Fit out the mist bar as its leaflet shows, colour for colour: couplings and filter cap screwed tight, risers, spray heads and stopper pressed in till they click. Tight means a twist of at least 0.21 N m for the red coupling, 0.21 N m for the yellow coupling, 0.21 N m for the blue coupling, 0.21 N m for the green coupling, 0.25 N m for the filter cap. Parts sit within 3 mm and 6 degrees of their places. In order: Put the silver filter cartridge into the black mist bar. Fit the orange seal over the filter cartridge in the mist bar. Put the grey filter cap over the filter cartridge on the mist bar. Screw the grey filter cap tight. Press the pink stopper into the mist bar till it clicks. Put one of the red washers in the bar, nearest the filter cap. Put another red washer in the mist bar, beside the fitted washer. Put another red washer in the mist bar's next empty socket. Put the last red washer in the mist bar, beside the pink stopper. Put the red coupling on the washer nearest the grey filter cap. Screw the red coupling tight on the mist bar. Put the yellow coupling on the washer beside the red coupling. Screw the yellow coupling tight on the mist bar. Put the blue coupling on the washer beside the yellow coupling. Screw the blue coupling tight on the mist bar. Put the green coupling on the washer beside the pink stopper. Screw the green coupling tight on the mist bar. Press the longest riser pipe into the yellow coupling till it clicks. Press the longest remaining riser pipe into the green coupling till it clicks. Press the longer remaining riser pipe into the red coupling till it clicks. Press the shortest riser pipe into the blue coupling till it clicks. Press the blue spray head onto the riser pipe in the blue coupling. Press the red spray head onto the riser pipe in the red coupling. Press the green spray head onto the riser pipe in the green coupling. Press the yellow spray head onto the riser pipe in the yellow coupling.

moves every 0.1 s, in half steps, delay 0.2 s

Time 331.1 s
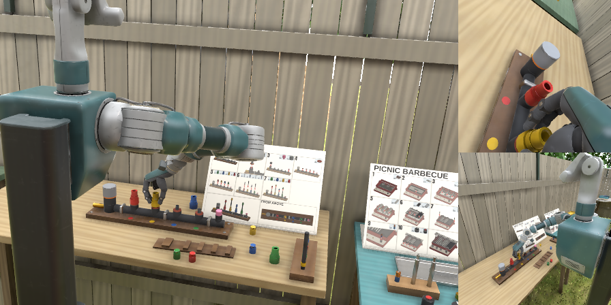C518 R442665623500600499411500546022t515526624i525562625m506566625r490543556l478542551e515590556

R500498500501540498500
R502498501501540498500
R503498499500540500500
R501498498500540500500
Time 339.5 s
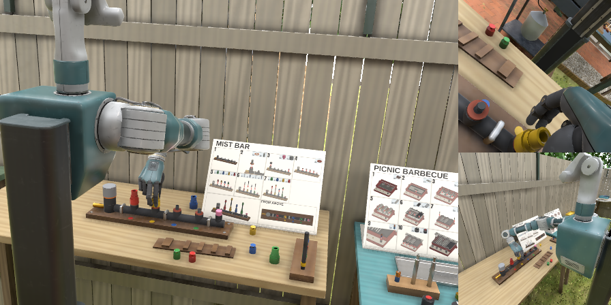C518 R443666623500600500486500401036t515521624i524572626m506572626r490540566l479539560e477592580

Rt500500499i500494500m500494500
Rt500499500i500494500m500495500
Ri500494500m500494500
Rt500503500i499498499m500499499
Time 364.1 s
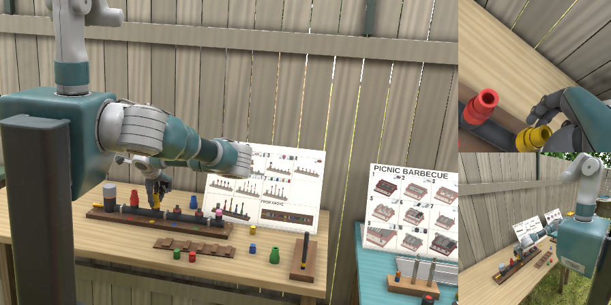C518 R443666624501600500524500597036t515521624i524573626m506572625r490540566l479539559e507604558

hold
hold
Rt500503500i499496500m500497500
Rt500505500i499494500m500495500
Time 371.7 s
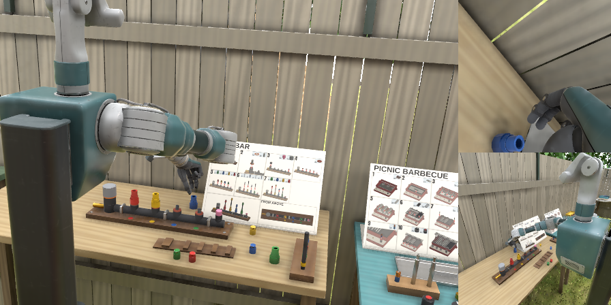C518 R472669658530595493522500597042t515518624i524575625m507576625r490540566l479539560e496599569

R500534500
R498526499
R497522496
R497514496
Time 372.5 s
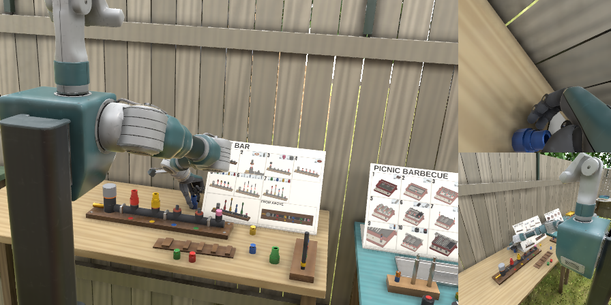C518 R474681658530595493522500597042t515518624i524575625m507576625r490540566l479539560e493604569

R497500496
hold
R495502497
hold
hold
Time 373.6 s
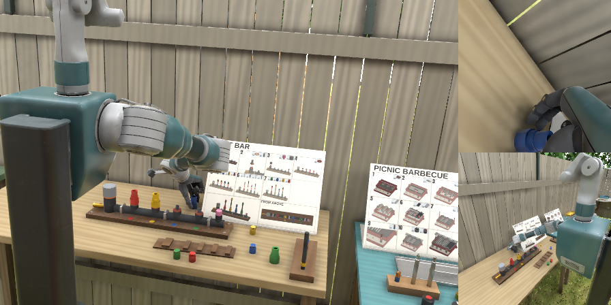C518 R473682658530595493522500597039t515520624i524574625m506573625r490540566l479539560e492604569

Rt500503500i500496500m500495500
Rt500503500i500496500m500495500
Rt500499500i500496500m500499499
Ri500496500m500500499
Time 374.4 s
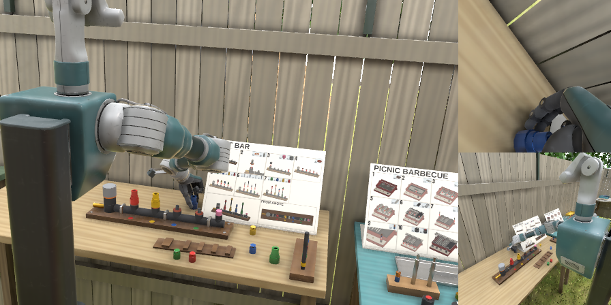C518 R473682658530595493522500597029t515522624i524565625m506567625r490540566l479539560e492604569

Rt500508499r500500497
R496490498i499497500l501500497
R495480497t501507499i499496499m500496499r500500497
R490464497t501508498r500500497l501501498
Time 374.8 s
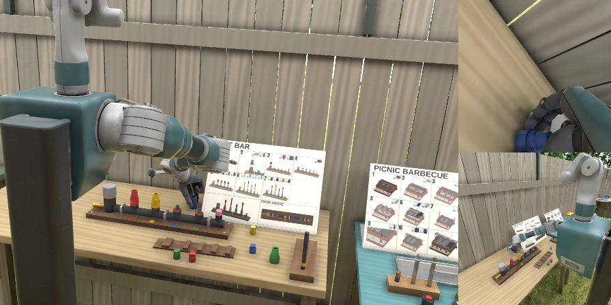C518 R473682658530595493522500597026t515525624i524565625m507566625r490540564l478539558e492604569

R487452498t501509498l500500498
R482436500t501510498i499495499m499495498r500500497l500500498
R481426497m499494498l500500498e512464508
R481424493t501510498r500501497l500501498e514462507
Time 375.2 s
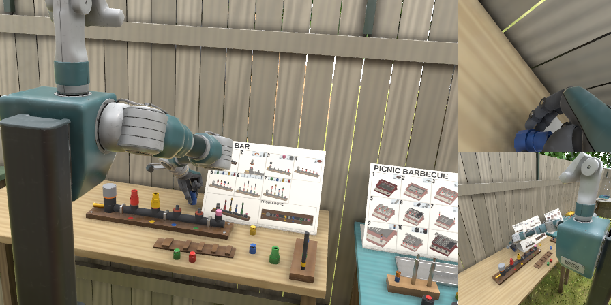C518 R472675658530595494522499597025t515525624i523564625m507566625r490540561l479540555e494602569

R482432487500496500500t501511498i500494499l500501498e519468503
R480450477500482500500t501512498r500501498l500501498e530476490
R484464470498470499500r500501498l500501498
R488480462498462499500t501513497i499494498m500494498
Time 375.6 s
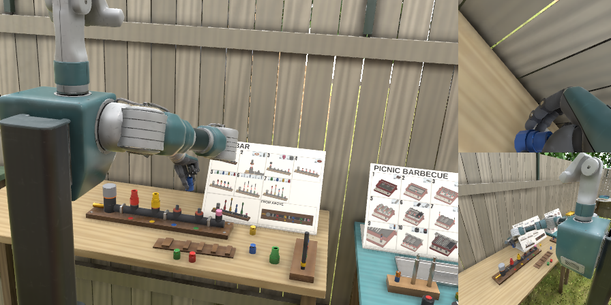C518 R469661656530595494521499598025t515525624i523564625m506565625r490541558l479540553e498595570

R487488460500462500500t501514497m500493498r500501499
R488494458500462500500r499502499
R488494458500462500500
R488494458499462502500
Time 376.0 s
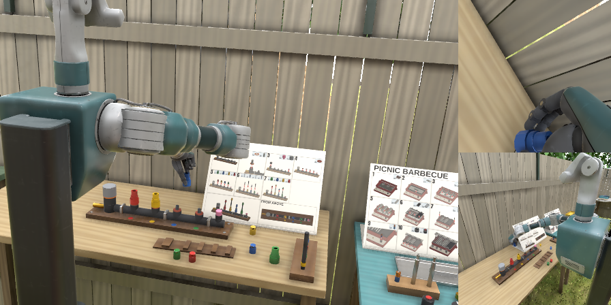C518 R466656650532595502497499600024t515525624i524564625m506565625r490542556l478541551e507592564

R488494458499462502500
R490494457498462499500e534482468
R490494457500462500500e531480469
R489494459500462500500
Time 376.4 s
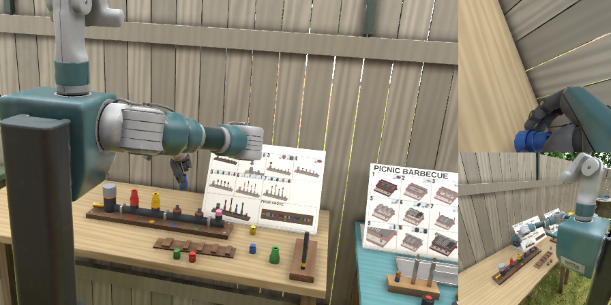C518 R464655642530595510470499595024t515525624i524564625m506565625r490543556l478542551e515590557

R489494459500462500500
R489496463500462500500
R492496467499462502500
R496498473497462501500
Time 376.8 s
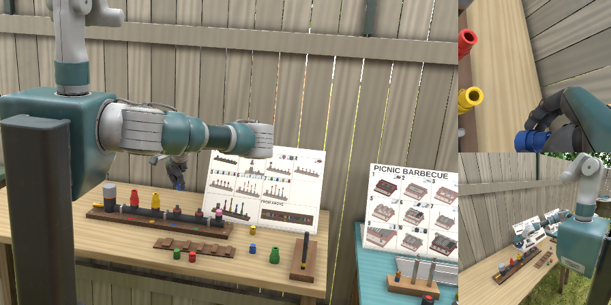C518 R462654634526595518445499584024t515525624i524564625m506565625r490543556l478542551e521586550

R497498479498462499500
R497502483498462499500
R500500487500462500500e506470496
R501500489500462500500
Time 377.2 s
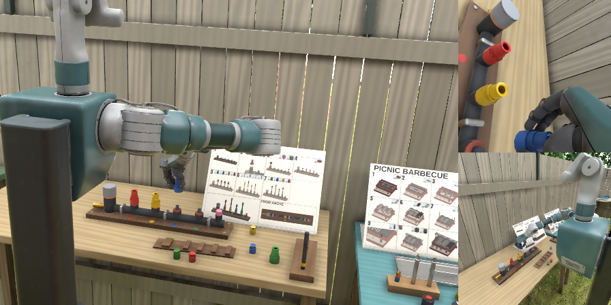C518 R461653628521595524424500565024t515525624i524564625m506565625r490543556l478542551e525582546

R501500489500462500500
R499502488500462500500
R499500488500462500500
R499500488500460500500
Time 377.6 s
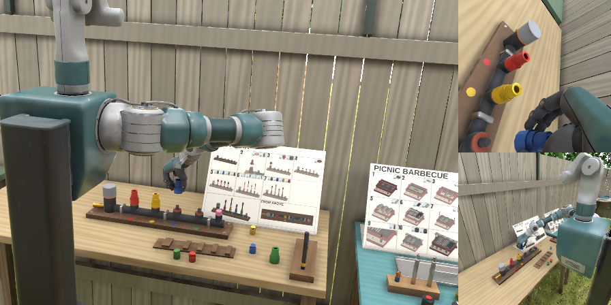C518 R462654626514595528410500543024t515525624i524564625m506565625r490543556l478542551e526577545

R500502487500460500500
R500502487500460500500
R499500488500462500500
R498500490500462500500e493512510
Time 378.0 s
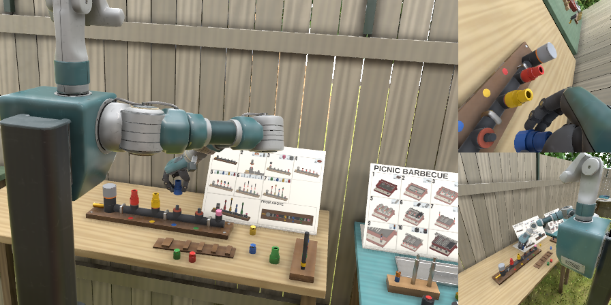C518 R462654624505595531401500516024t515525624i524564625m506565625r490543556l478542551e526580544

R498500490500460500500
R499500488500460500500
R501500489500462500500
R501500489499464497500
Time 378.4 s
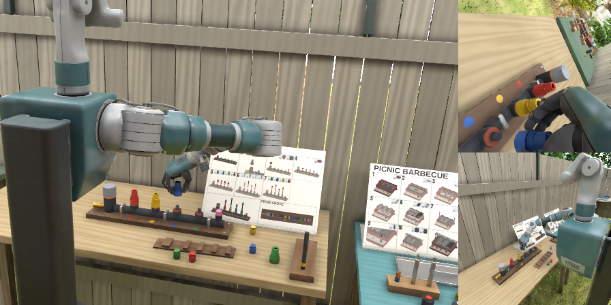C518 R462654622496595531401500488024t515525624i524564625m506565625r490543556l478542551e525583546

R500500491499464497500
R498500490500468500500
R500502491500470500500e487502518
R499506493500474500500
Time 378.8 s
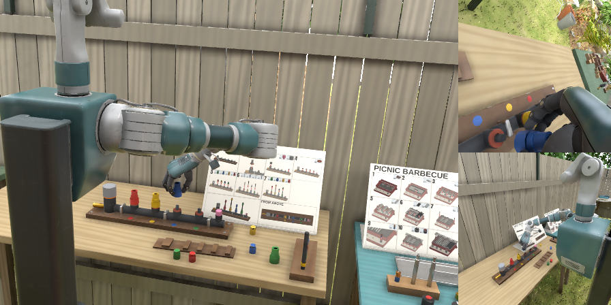C518 R462654620488595529407500462024t515525624i524564625m506565625r490543556l478542551e522586549

R500512496501480498500
R499522493499484497500
R499524493498488499500
R500522496500492500500
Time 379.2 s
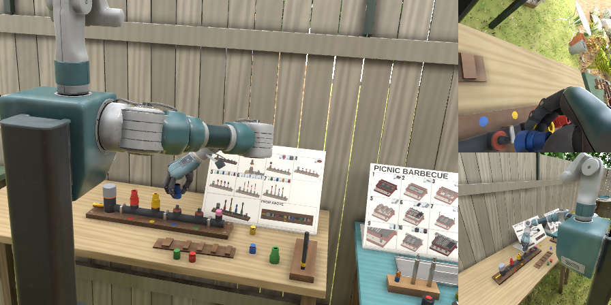C518 R462656619483595527416500446024t515525624i524564625m506565625r490543556l478542551e520587552

R499514497500494500500
R499508497
hold
hold
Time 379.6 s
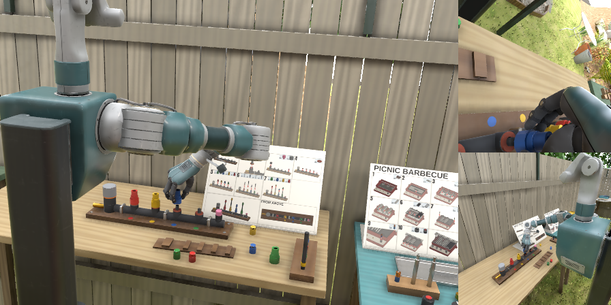C518 R463660618481595525420500440024t515525624i524564625m506565625r490543556l478542551e518589553

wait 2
R499500497499500502500
R499504497498500504500
R499508497500500504500
R497508496
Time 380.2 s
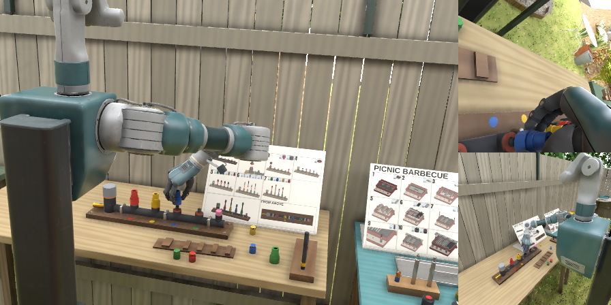C518 R463661618481595524420499440024t515525624i524564625m506565625r490543556l478542551e518589553

R497508496
R496508498
R498508499
R496508498
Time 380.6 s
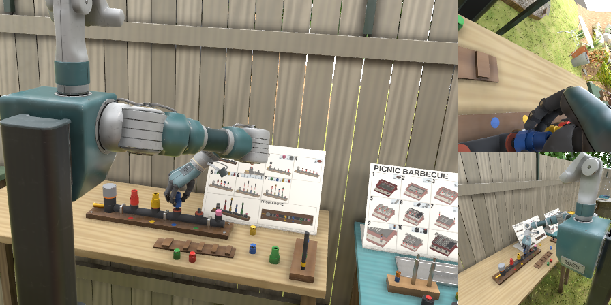C518 R463663618479595524420498440024t515525624i524563625m506565625r490543556l478542551e518591553

R496506498
R498506499
hold
R496502498
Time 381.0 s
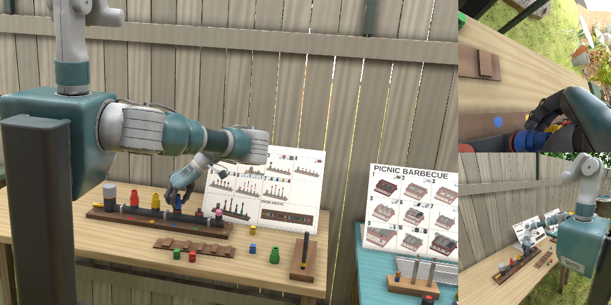C518 R463665618479595524420498440024t515525624i524563625m506565625r490543556l478542551e518592553

Rt502514496
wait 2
R496502498497506501500t503518495i498492497m500491496
R496502498499512502500t503519495i498491497
R496502498500520500500t503520494i498490497m500490496e512494486
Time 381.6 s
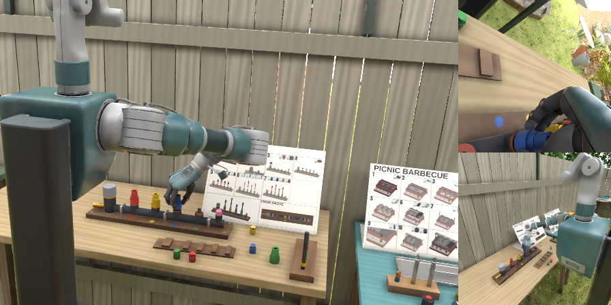C518 R463665618479595524420498440024t515525624i524563625m506565625r490543556l478542551e517592553

R496500498500528500500
R495500497500534500500
R495500497500538500500
R495502497500540500500
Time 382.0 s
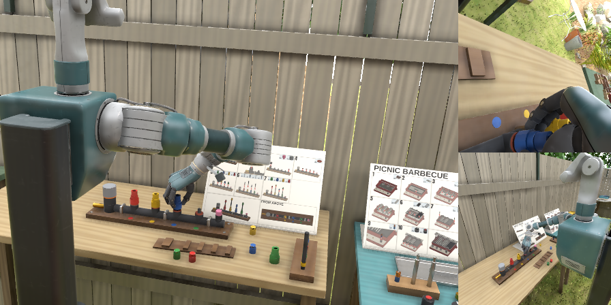C518 R463665618483595527412497453023t515526624i523563625m507565625r490543556l478542551e520591550

R495502497500540500500
R495502497500540500500e518488478
R495500497502540501500
R496500498502540501500
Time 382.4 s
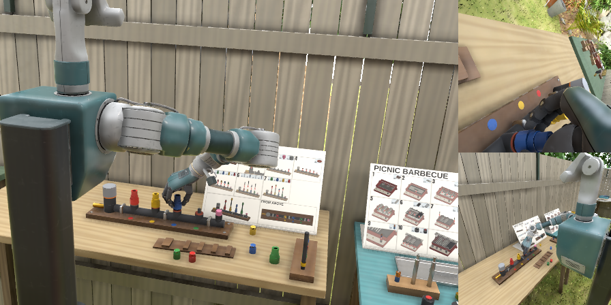C518 R462665618491595531402497480023t515526624i523563625m507565625r490543556l478542551e524590545

R496500498500540500500
R496502500500540500500
R496502500500540500500e504472500
R496502500500540500500
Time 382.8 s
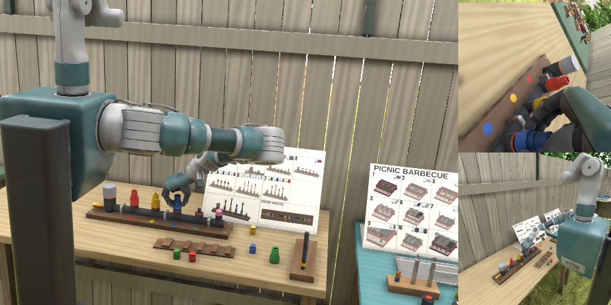C518 R462665618500595532400497509023t515526624i523563625m507565625r490543556l478542551e527587541

R496502500500538500500e503478504
R496502498500538500500e504508491
R496502498500540500500e505530482
R496502500500542500500
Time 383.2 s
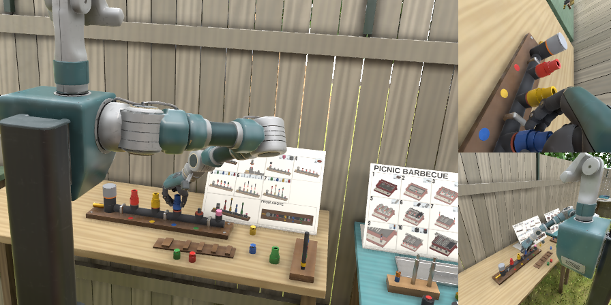C518 R462665618508595531407497535023t515526624i523563625m507565625r490543556l478542551e527581542

R496502500501542498500
R496502500501540498500
R497502501500540500500
R497500501500542500500
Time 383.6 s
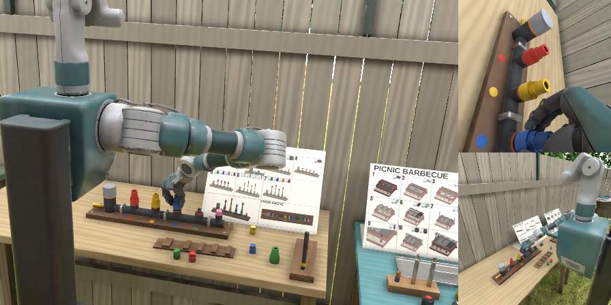C518 R462665618517595528420497561023t515526624i523563625m507565625r490543556l478542551e528589538

R497500501501542498500
R499502502501542498500
R499502502500540500500
R499502502500540500500
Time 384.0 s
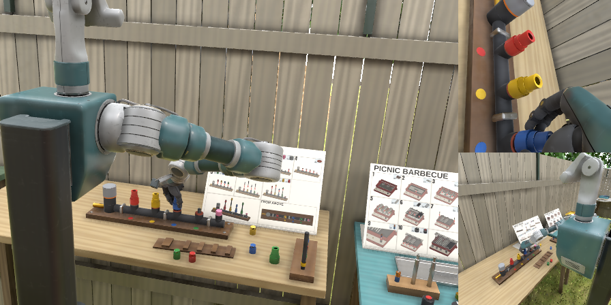C518 R461665619524595522441496581023t515526624i523563625m507565625r490543556l478542551e526597537

R499502502500540500500
R499502502501540498500e478520521
R499502502499540497500
R500502500499542497500
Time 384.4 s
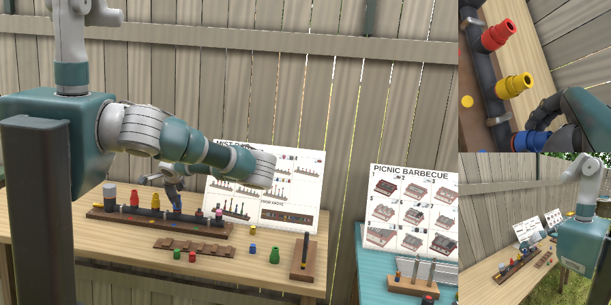C518 R461665619528595514466496594023t515526624i523563625m507565625r490543556l478542551e522603539

R500500500500542500500
R500502500500540500500
R500502500498540499500
R500502500499540497500
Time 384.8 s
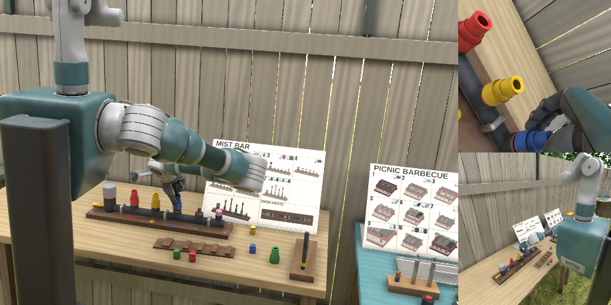C518 R461665619531595506495496600023t515526624i523563625m507565625r490543556l478542551e516608544

R500502500499540497500
R500502500500540500500e470514525
R501502498500540500500e472502529
R501500498500540500500e472502529
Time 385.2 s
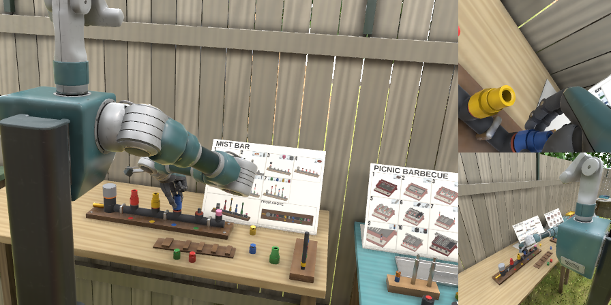C518 R462665620532595496523496597023t516526624i523563625m507565625r490543556l478542551e510612549

R501500498498540499500
R501502498498540499500
R501502498499540497500
R501502498499538497500
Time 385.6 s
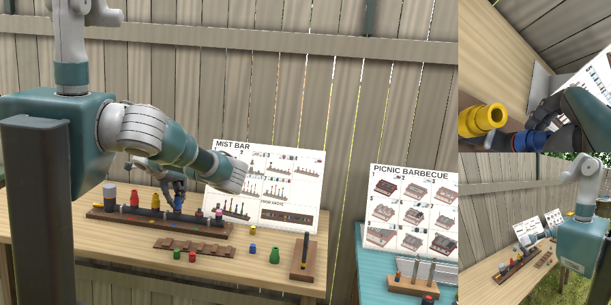C518 R462665620529595487550496587023t516526624i523563625m507565625r490543556l478542551e504614554

R501502498500538500500
R501502498500540500500t501519495m499489495
R501502498500540500500e473496522
R501502498498536499500e486464536
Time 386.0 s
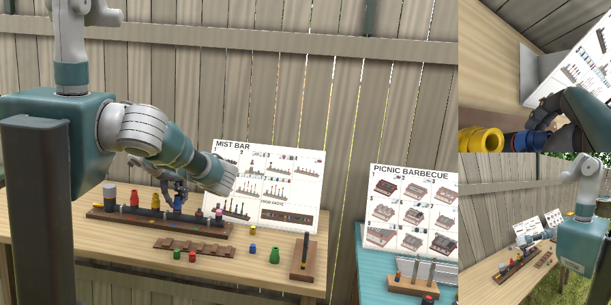C518 R462665620524595480572496570023t516526624i523563625m507565625r490543556l478542551e497617558

R501500498498530499500e495448540
R502500496498524499500e497458532
R500500496500516500500e496472521
R500500496500508500500e497486510
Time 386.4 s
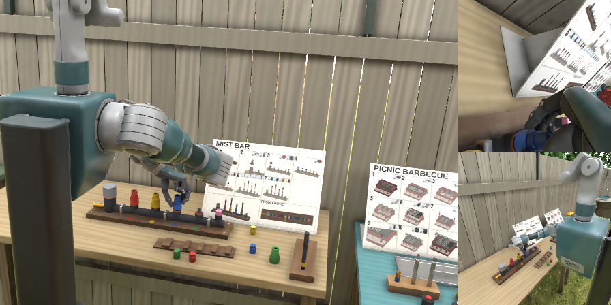C518 R462665620519595475586496550023t516526624i523563625m506565624r490543556l478542551e493612564

hold
hold
Rt500510498i500495499m500495498
Rt499500500i500499500m500499500
Rt500499500i500501500m500501500
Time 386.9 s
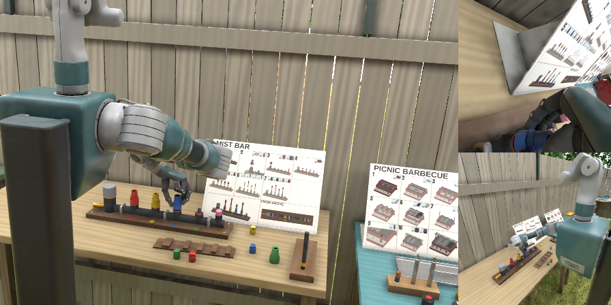C518 R462665620518595474589496545024t516525624i524563625m506565625r490543556l478542551e493608566

Rt500499500i499502500m500502500
Rt500498500i499502500m500502500
Rt499498500i500503500m500503500
Rt499495500i500508500m500505500r500498504l500499503
Rm500505500r500499504
Rt499498500r500498507l501498506
